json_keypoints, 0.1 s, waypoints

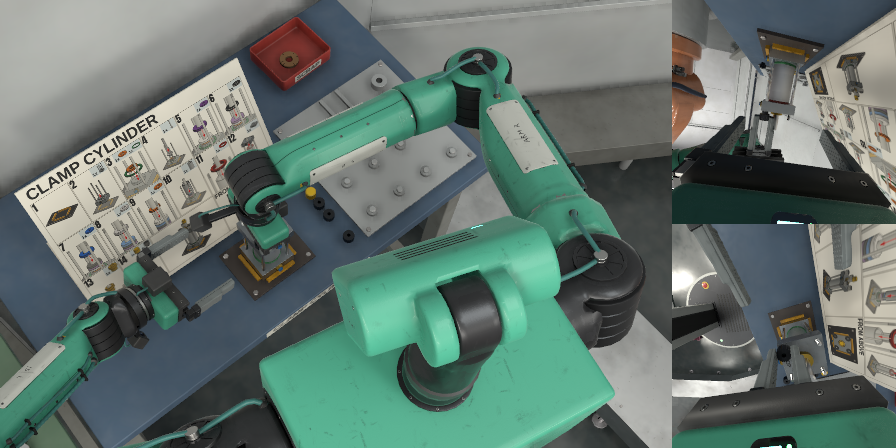R 451 36 150, 0 0 -100, 99 11 0, 20. L 464 134 137, 26 -94 -21, 96 26 0, 110. Base. Camera -90 230 1436, 36 -22 -91, -46 -89 4
{"right": {"points": [450.5, 36.4, 270.1, 430.8, 34.3, 150.0, 470.4, 38.5, 150.1]}, "left": {"points": [433.2, 247.7, 162.2, 526.4, 151.4, 137.3, 401.5, 117.4, 137.6]}, "base": [0.0, 0.0, 0.000]}

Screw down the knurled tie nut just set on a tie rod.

{"right": {"points": [450.3, 35.6, 270.3, 423.1, 35.5, 150.3, 477.9, 36.7, 150.4]}, "left": {"points": [433.2, 247.5, 163.0, 526.6, 151.6, 137.2, 401.8, 117.2, 137.9]}, "base": [-0.1, -0.1, 0.000]}
